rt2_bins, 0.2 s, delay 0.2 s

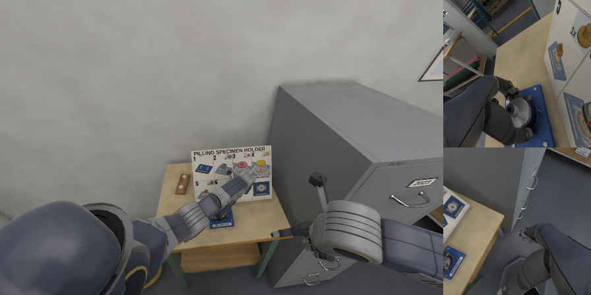R 377 -30 320, 0 56 -83, 55 -70 -47, 96, tips 15 -12 123, 21 106 124, 4 106 125, -13 107 122, -28 104 102. L 482 255 36, -1 -1 -100, 80 -60 0, 53, tips 15 -9 125, 24 -75 126, 6 -78 125, -10 -40 66, -21 -39 59. Base. Camera 110 42 789, 69 38 -62, 48 -88 0

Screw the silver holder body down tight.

0 128 128 128 128 128 128 0 128 128 128 128 128 128 128 128 128 128 128 128 128 128 128 128 128 128 128 128 128 165 129 121 127 128 132 127 128 131 127 128 128 126 129 128 126 128 128 128
